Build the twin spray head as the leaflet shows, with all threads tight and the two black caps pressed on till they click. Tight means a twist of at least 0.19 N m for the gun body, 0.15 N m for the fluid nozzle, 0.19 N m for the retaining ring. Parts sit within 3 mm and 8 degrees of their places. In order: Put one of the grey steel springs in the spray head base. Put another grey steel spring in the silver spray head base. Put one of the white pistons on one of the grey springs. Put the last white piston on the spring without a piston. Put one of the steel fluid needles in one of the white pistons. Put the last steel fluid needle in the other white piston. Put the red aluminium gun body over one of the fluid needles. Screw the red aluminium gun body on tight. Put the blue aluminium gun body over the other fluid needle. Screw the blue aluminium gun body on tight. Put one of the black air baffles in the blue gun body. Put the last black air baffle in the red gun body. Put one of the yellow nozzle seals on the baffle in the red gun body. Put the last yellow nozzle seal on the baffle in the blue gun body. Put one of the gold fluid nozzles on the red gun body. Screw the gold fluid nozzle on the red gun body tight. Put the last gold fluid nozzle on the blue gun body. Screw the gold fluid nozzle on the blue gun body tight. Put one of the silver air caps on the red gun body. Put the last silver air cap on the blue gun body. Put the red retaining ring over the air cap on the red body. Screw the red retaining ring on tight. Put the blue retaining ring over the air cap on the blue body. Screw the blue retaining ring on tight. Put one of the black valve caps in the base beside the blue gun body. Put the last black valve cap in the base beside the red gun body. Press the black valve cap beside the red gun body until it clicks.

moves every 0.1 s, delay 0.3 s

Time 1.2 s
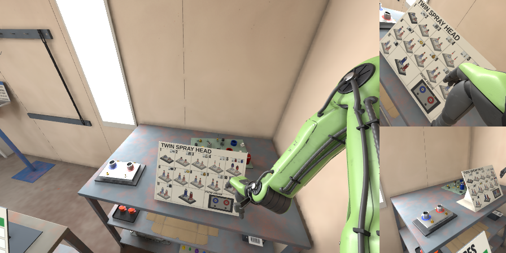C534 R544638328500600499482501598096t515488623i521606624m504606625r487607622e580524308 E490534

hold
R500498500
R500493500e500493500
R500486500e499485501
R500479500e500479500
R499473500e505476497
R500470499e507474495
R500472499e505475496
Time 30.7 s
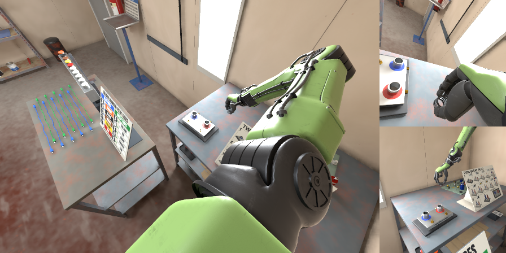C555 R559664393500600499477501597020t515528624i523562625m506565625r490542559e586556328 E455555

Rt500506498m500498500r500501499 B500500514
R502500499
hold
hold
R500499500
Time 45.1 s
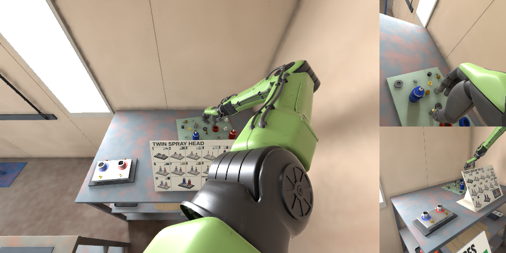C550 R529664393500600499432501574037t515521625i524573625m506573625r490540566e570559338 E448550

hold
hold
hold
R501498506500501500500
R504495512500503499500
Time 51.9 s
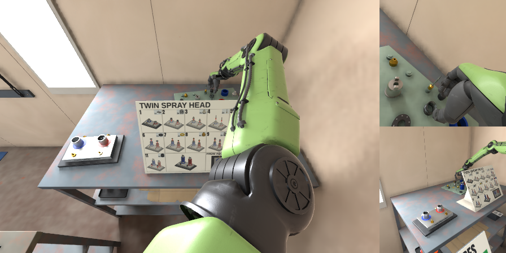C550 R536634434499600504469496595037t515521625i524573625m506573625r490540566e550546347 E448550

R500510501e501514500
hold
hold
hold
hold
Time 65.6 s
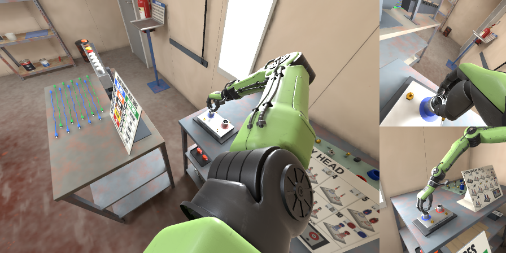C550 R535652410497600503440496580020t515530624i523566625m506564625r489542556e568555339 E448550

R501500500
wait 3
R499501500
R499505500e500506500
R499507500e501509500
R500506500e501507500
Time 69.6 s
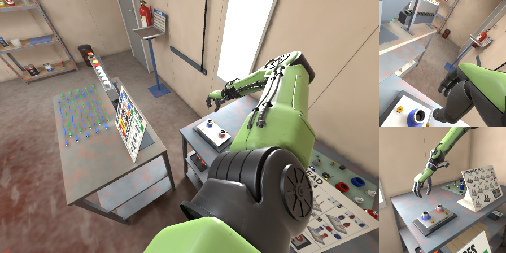C550 R535651411497600502440496580034t515522624i524572625m506572625r490540566e568554339 E448550

hold
hold
B500500499
B500500493
B500500482
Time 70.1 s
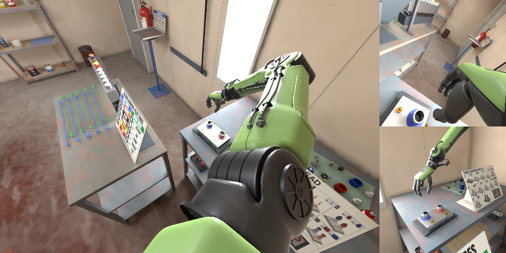C550 R535652411497600503440496580034t515522624i524572625m506572625r490540566e568555339 E448550

B500500469
R502500499 B500500457
R503500499 B500500447
B500500439
R501499500 B500500432
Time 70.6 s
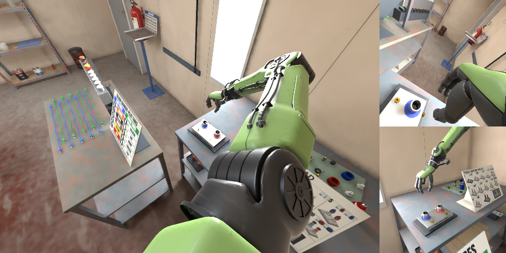C550 R535652411498600503440496580034t515522624i524572625m506572625r490540566e566555340 E448550

B500500426
B500500422
R501500499 B500500418
B500500417
B500500417
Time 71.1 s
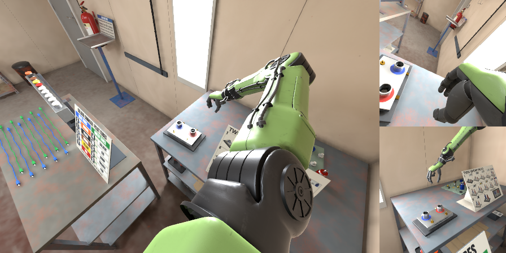C550 R536652411497600503440496580034t515522624i524572625m506572625r490540566e565555341 E448550

B500500419
B500500423
B500500428
B500500435
B500500443
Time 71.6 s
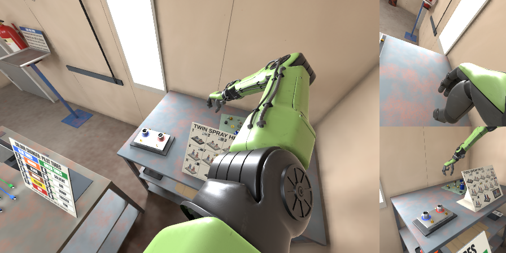C550 R536652411497600503440496580034t515522624i524572625m506572625r490540566e565556341 E448550

R498499500 B500500452
B500500462
B500500474
R498500500 B500500485
R497500500
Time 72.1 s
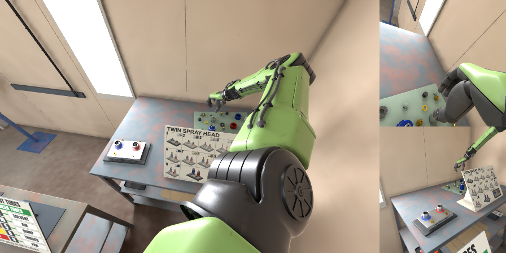C550 R536652411497600503440496580034t515522624i524572625m506572625r490540566e568556339 E448550

hold
hold
hold
hold
R506500501500501500500t500504500i500497500m500496500
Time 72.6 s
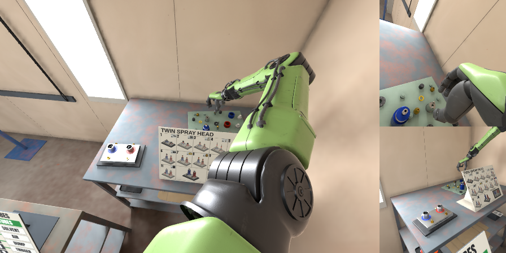C550 R535652411497600503440496580034t515522624i524572625m506572625r490540566e568555339 E448550

R513500504500503500500t501504499i500499500m500498499
R523501506499505500500t501508499i500497500m500496499r500500498
R531501506499506500500t500501500i500500501m500499500r500500501
R538501506499508500500t500503500i500498500m500498500r500500499
R542500506499509499500t500498501i500498500r500500501
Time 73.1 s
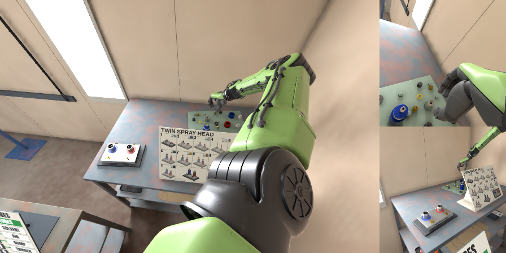C550 R539652412498600503442496582029t515526624i524570625m506569625r490540566e569556339 E448550

R544499505499509499500
R545499503499509499500
R545498502499509499500
R544496500499509499500
R541495499499508499500
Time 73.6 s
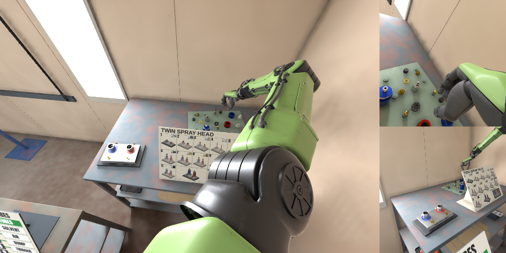C550 R557652415498600501453498588025t515527625i524568625m506567625r490540566e572559337 E448550

R535496498499507499500
R526497498500505499500
R518497499500504499500
R510498499
hold
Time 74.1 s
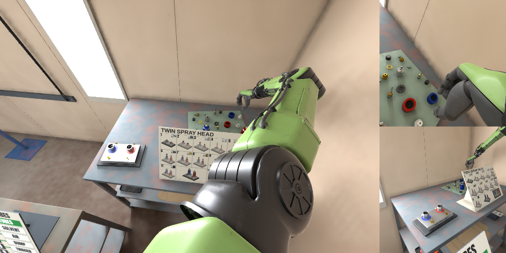C550 R580650415499600499468500595026t515526625i524567625m506567625r490540566e576562334 E448550

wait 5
R500500499
hold
hold
R500501500
R500506500e500507500
R500514500e500515500
R500521500e500521500
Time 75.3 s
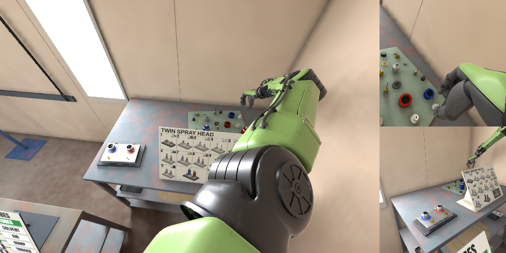C550 R584650414500600499470501595026t515526625i524567625m506567625r490540566e576563333 E448550

R500526501e501523499
R500528501e501524499
R500526501e501524499
R500525501e501524499
R500524501e500523500
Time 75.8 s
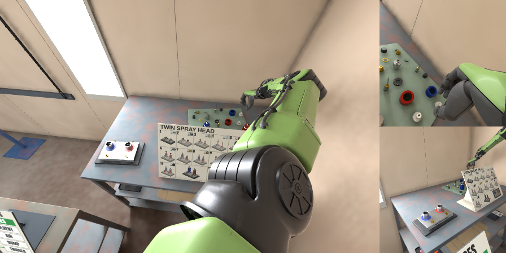C550 R584651414500600500470501596026t515526625i524567625m506567625r490540566e577563333 E448550

R500524501e500523500
R500524502e500523500
R500525501e500523500
R500522501e500523500
R501517501e499521501
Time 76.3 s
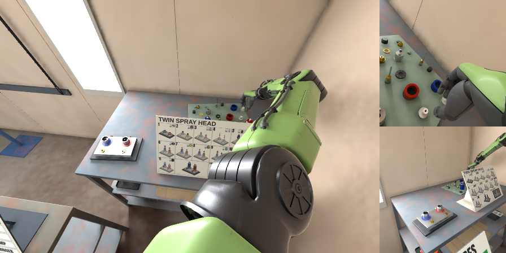C550 R584651414500600500471500596026t515526625i524567625m506567625r490540566e577563333 E448550

R500509501e499512501
R500503500
hold
hold
hold
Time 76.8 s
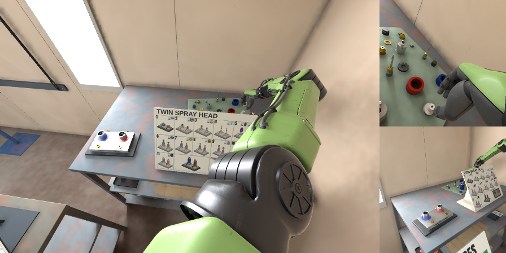C550 R584650415500600499470501595026t515526625i524567625m506567625r490540566e576563333 E448550

hold
R500503500e500503500
R499509500e500510500
R500518500e500518500
R500523500e500523500
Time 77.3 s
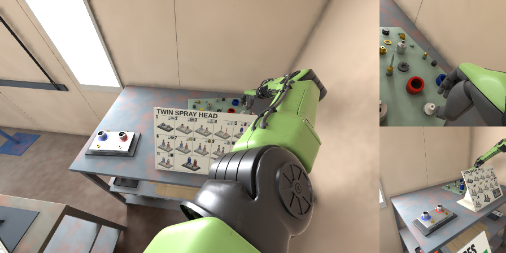C550 R584650414500600499470501595026t515526625i524567625m506567625r490540566e577563333 E448550

R500523501e500523500
R500518501e500519500
R500509500
hold
hold
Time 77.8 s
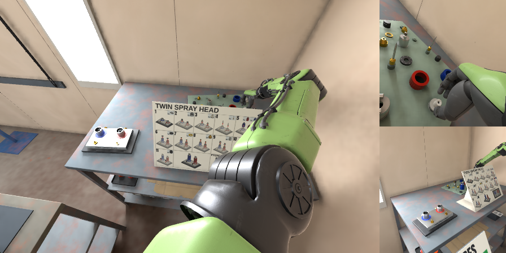C550 R584650414500600499470501595026t515526625i524567625m506567625r490540566e576563333 E448550

hold
hold
Rt500504500i500497500m500499501
Rt500506500i500495500m500496501
Rt500506500i500495500m500495500
Rt500506500i500494500m500494500
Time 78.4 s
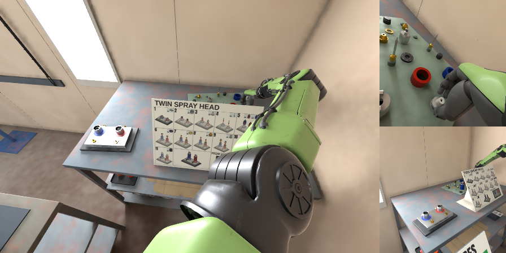C550 R584650415500600499470501595026t515526625i524567625m506567625r490540566e577563333 E448550

Rt500505500i500494500m500494500
Rt500506500i500494500m500495500
Rt500506500i500494500m500494500
Rt500502499i500498499m500499499
Rt500506497i499497498m500497498r500500499
